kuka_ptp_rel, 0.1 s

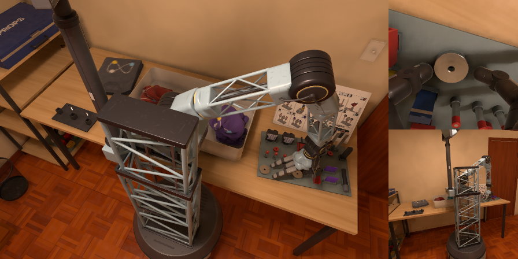R joints 84 52 16 109 -33 23 -153, 252 -583 28, 0 0 -100, -34 94 0, 58, tips 0 -42 166, 30 124 157, 0 39 168, -30 125 157. Torso joints 580. Base. Camera -507 -310 1181, 57 22 -79, 36 -93 0

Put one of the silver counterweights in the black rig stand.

PTP_REL {A1 0.00, A2 0.21, A3 -0.05, A4 -0.16, A5 -0.05, A6 -0.04, A7 -0.02}
GRIP(53.1)
SET_thumb({thumb_x 0.0, thumb_y 0.3, thumb_z 2.0})
SET_middle({middle_x 0.0, middle_y -0.8, middle_z 1.4})
